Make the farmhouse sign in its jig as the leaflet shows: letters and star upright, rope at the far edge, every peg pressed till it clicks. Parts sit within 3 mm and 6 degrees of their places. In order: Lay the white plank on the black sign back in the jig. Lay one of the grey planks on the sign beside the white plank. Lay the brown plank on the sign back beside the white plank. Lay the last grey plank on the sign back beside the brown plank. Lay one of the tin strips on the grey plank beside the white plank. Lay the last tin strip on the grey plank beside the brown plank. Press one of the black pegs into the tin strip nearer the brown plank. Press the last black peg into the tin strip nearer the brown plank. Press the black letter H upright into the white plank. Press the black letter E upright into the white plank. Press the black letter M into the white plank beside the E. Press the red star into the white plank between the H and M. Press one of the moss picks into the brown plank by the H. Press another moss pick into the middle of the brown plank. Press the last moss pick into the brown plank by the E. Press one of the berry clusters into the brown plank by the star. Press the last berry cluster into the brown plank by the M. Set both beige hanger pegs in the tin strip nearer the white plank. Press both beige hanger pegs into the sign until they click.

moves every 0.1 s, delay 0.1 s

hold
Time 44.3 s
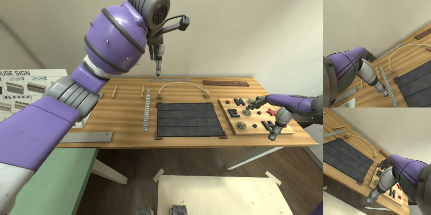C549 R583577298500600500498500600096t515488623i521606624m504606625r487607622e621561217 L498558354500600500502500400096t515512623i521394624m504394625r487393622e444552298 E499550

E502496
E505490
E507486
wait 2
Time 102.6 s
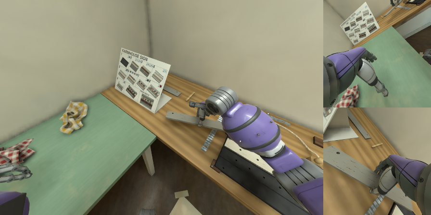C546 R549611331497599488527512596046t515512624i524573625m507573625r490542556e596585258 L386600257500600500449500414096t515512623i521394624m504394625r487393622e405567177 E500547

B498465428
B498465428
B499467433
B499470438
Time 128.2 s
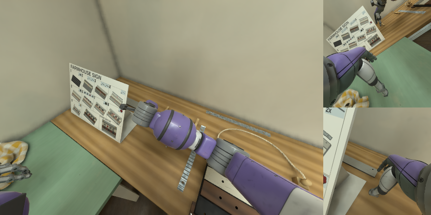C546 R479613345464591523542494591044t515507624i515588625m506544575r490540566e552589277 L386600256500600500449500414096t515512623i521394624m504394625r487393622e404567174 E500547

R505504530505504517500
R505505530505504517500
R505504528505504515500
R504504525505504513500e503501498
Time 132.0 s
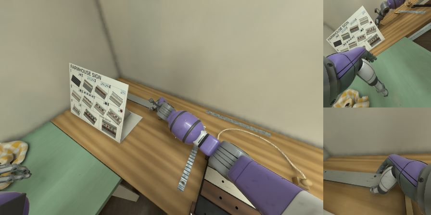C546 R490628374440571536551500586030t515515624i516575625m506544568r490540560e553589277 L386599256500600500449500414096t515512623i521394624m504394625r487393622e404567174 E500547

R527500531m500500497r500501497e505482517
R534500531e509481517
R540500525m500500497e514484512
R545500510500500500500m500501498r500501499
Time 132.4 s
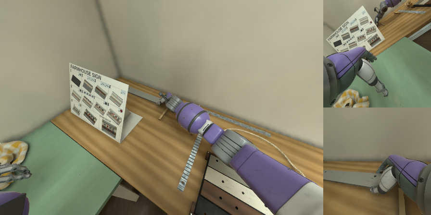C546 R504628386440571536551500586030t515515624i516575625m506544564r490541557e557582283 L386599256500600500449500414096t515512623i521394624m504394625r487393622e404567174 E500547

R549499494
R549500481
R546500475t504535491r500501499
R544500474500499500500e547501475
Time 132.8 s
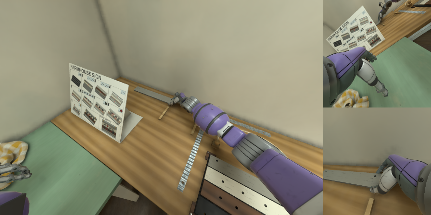C546 R524628380440571536552500586030t516515624i516575625m506545563r490542556e575584276 L386600256500600500449500414096t515512623i521394624m504394625r487393622e404567174 E500547

R546500473e547496474
R546500473e543492473
R545500474e539490473
R545500475e537488473
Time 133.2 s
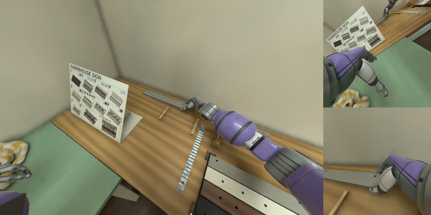C546 R543628369440571536551499586030t516515624i516575625m506545563r490543555e593582264 L386600256500600500449500414096t515512623i521394624m504394625r487393622e404567174 E500547

R543501475e534486474
R537500479
R529501483
R516503490
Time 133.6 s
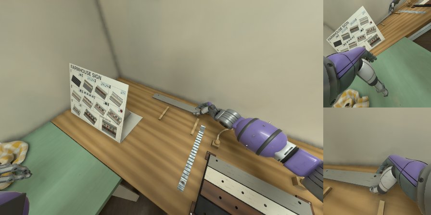C546 R559628360440571536551500586030t516515625i516575625m506545563r490543555e605576255 L386600256500600500449500414096t515512623i521394624m504394625r487393622e404567174 E500547

R506506497
R500505500500499500500
hold
hold
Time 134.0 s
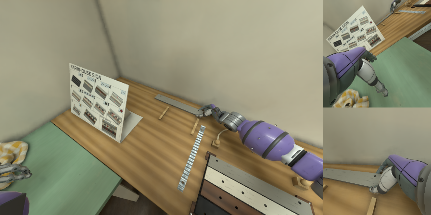C546 R561630359439571536550500587030t517515625i516575625m506545563r490543555e606576254 L386600256500600500449500414096t515512623i521394624m504394625r487393622e404567174 E500547

Rt502527494i503474493
Rt501509499i501491499
Rt500499500i500501500
Rt500499500i500501500
Rt500499500i500501500
Rt500498500i500502500
Rt500495500i500505500m500500502r500499502
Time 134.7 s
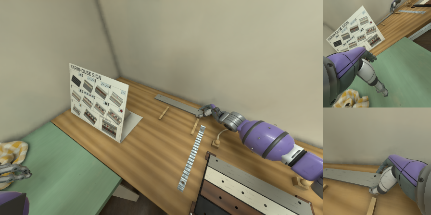C546 R561630359439571536550500587035t517512625i516578625m506545563r490543555e606576254 L386600256500600500449500414096t515512623i521394624m504394625r487393622e404567174 E500547

Rt499492500i500511500m500499506r500499505
Rt499495500i500508500m500500506r500498507
Rt499498500m500500506r500498506
R500499500i499500500m500500505r500499505
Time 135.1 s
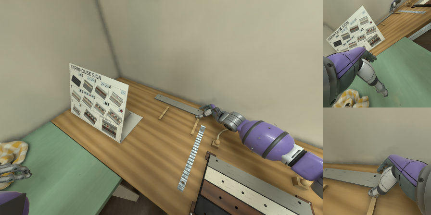C546 R561630359439571536550500587046t516505625i516587625m506544570r490540562e606576254 L386600256500600500449500414096t515512623i521394624m504394625r487393622e404567174 E500547

R500494500m500499504
R500488500t499501500r500500502
R500483499m500500501
R499479497r500500501
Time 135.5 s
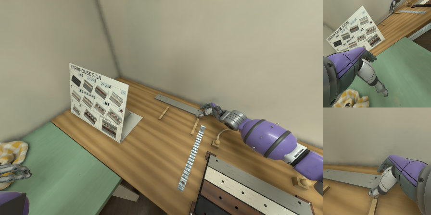C546 R560625359439571536550499587044t515506625i515587625m506543574r490540565e607574254 L386600256500600500449500414096t515512623i521394624m504394625r487393622e404567174 E500547

R497476495
R496473494
R496474494
R496477494
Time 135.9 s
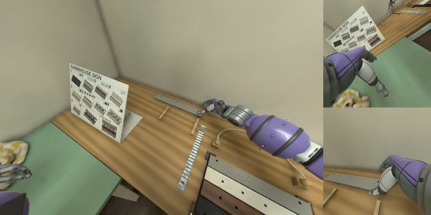C546 R559614356439571536550499586044t515506625i515587625m506544574r490540566e611570252 L386600256500600500449500414096t515512623i521394624m504394625r487393622e404567174 E500547

R497487496
hold
hold
R500500500
hold
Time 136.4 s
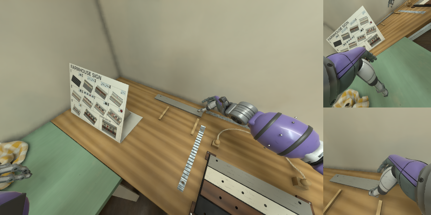C546 R558611355439571536550500587044t515506625i515587625m506544574r490540566e612569251 L386600256500600500449500414096t515512623i521394624m504394625r487393622e404567174 E500547

Rt500498500i501503500m500500504
Rt500493500i504509500m499504522
Rt500486499i506512500m498526543
Rt500485499i506512500m498552544
Rt500489499i505507500m500555526
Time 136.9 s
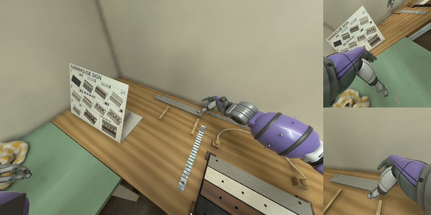C546 R558611355439571536550500587076t515493624i521600625m504569619r490540566e612569251 L386600256500600500449500414096t515512623i521394624m504394625r487393622e404567174 E500547

Ri503506499m502533506
Rm502516499
hold
Rt500499500
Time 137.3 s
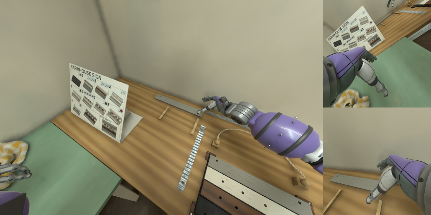C546 R558611355439571536550500587096t515489623i523606624m506605625r490540566e612569251 L386600256500600500449500414096t515512623i521394624m504394625r487393622e404567174 E500547

R497500502499500498500t500509501i500492501m500491500e499498506
R490499507497500494500t500515501i500486501m500487500
R484499512495500491500t500515501i500486501m500487501
R479499516493501488500t500505500i500496500m500499500
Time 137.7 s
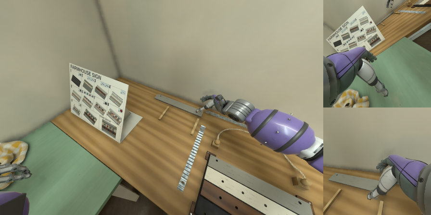C546 R555611358445577533550499587076t515502624i523592625m506594625r490540566e609569257 L386599256500600500449500414096t515512623i521394624m504394625r487393622e404567174 E500547

R477499518492501486500t500510500i500495500m500493500r500500499
R476498519492500485500t500503500i500499500m500498500r500500501
R475498518492500484500i500496500m500495500r500500501
R475499518492500484500
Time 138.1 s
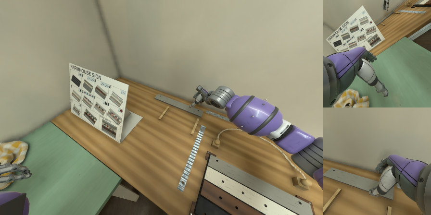C546 R545611365463590523551499586067t515507624i523589626m506590625r490540566e596570272 L386599256500600500449500414096t515512623i521394624m504394625r487393622e404567174 E500547

R475499519492500485500
R474499519492500485500m500499500r500500499e459488536
R475499518492500485500
R476498518492500485500
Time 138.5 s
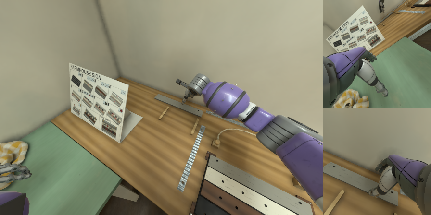C546 R536611373484598511550498587066t515507624i523587626m506588625r490540566e579566287 L386599256500600500449500414096t515512623i521394624m504394625r487393622e404567174 E500547

R478499516493500486500
R481499514495500488500
R487499509496500492500
R494500504
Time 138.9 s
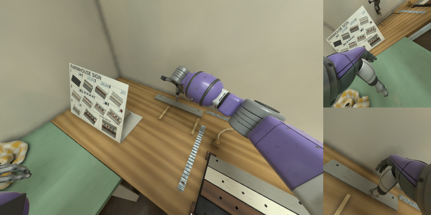C546 R528610378501600502550498587066t515506624i523587626m506588625r490540566e562561295 L386599256500600500449500414096t515512623i521394624m504394625r487393622e404567174 E500547

hold
hold
hold
hold
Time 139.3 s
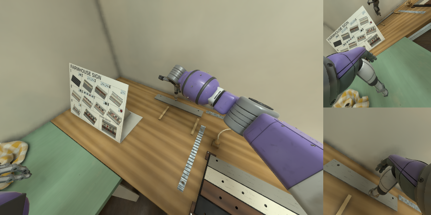C546 R528611379501600502550498587066t515506624i523587626m506588625r490540566e561561295 L386599256500600500449500414096t515512623i521394624m504394625r487393622e404567174 E500547

R500511500500501500500
R501523500
R501530499500501500500
R500529500501501500500
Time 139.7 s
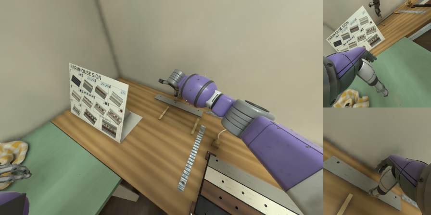C546 R529618379501600502551498586066t515506624i523587626m506588625r490540566e559564294 L386599256500600500449500414096t515512623i521394624m504394625r487393622e404567174 E500547

R500525499
R500519500
R500514500
R500513500
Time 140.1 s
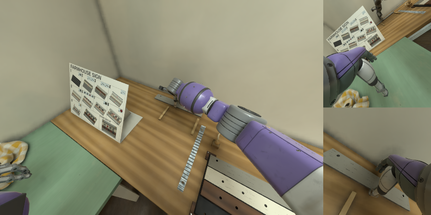C546 R528627378501600502551498586066t515506624i523587626m506588625r490540566e556567293 L386599256500600500449500414096t515512623i521394624m504394625r487393622e404567174 E500547

R500507500
hold
hold
Rt501505500i500496500m500495500
hold
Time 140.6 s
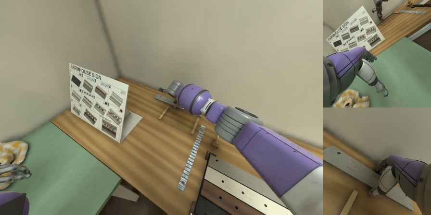C546 R528629379501600502551498586065t514507624i523586626m506587625r490540566e555568293 L386599256500600500449500414096t515512623i521394624m504394625r487393622e404567174 E500547

R501502500i500496500m500495500
Rt501505500i500496500m500495500
Rt501505500i500495500m500495500
Rt501506500i500495500m500495500
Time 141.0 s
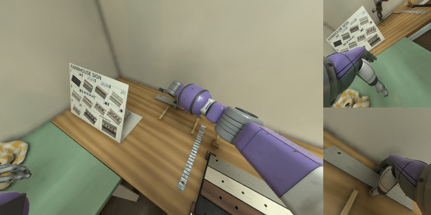C546 R528629378501600502551498586057t515508624i523580626m506580625r490540566e555568293 L386599256500600500449500414096t515512623i521394624m504394625r487393622e404567174 E500547

Ri500495500m500495500
Rt500506500i500495500m500495500
Rt500506500i500495500m500495500
Rt500501500i500494500m500499500
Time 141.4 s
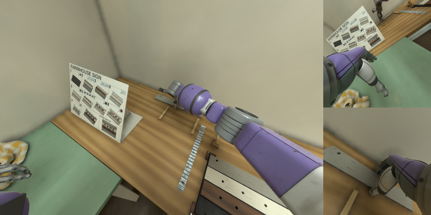C546 R528629379501600502551498586050t515510624i523574626m506574626r490540566e555568293 L386599256500600500449500414096t515512623i521394624m504394625r487393622e404567174 E500547

Rt501508500i500497499m500497499
Rt501521498i499492498m500491497r500500498
Rt502535493i499486496m500486495r500500497
Rt503538491i499484496m500485495r500500497
Rt503538491i499483496m499484495r500500497
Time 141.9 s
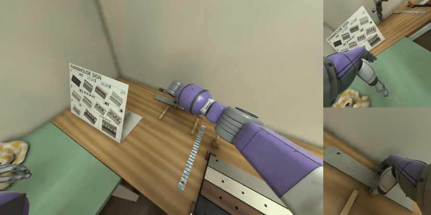C546 R528629379501600502551498586047t515511624i524572625m506573625r490540563e555568293 L386599256500600500449500414096t515512623i521394624m504394625r487393622e404567174 E500547

Ri498483496r500500497
Rr500500497
R501498500r500501497
R501493500
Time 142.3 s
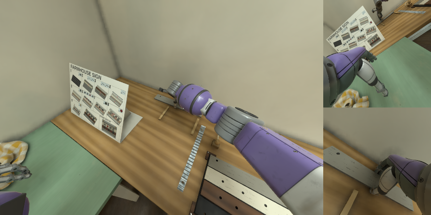C546 R528629378501600502551498586046t515512624i524573625m506573625r490540560e556568293 L386599256500600500449500414096t515512623i521394624m504394625r487393622e404567174 E500547

R500486501r500501498
R500481501e507491503
R500476500m500483494r500501498e508489504
R500471500e509488504
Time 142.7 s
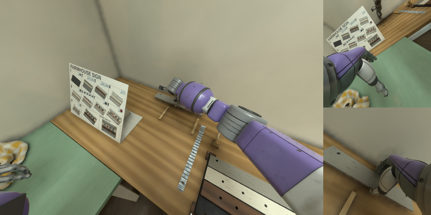C546 R528623379501600502551497586046t515512624i524573625m506573625r490542557e558565294 L386599256500600500449500414096t515512623i521394624m504394625r487393622e404567174 E500547

R500468500
R500468500
R500475500
R500489500
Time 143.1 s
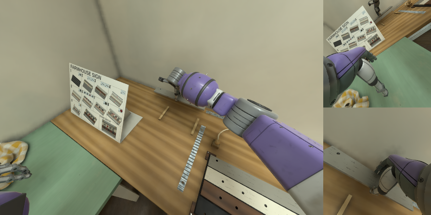C546 R528609379501600503551497586046t515512624i524573625m506573625r490542556e561560295 L386599256500600500449500414096t515512623i521394624m504394625r487393622e404567174 E500547

hold
hold
hold
B496501496
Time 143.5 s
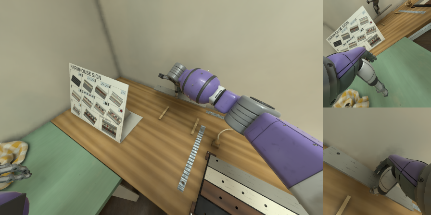C546 R528608379501600502551497586046t515512624i524573625m506573625r490542556e561560296 L386599256500600500449500414096t515512623i521394624m504394625r487393622e404567174 E500547

B486506484
B472512468
B459518453
B450521445
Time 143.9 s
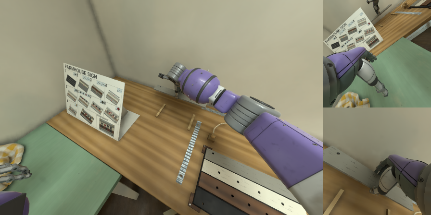C546 R528609378501600502551498586046t515512624i524573625m506573625r490542556e561560295 L386599256500600499449499414096t515512623i521394624m504394625r487393622e403567174 E500547

B449522443
B452521445
B461517455
R500501502 B473511469
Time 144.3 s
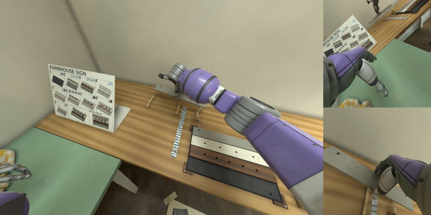C546 R528608379501600502551497586046t515512624i524573625m506573625r490542556e562560296 L386600257500600500449500414096t515512623i521394624m504394625r487393622e404567175 E500547

B489505486
hold
hold
hold
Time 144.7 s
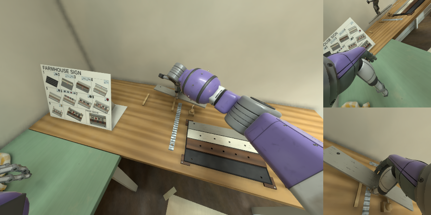C546 R528608378501600502551498586046t515512624i524573625m506573625r490542556e561560295 L386599256500600500449500414096t515512623i521394624m504394625r487393622e404567174 E500547

Rt504537491r500501500
hold
hold
hold
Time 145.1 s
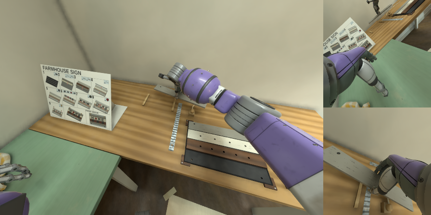C546 R528608378501600502551497586046t515512624i524573625m506573625r490543556e561560295 L386599256500600500449500414096t515512623i521394624m504394625r487393622e404567174 E500547

hold
hold
R501500491499492500500
R503501481499483501500
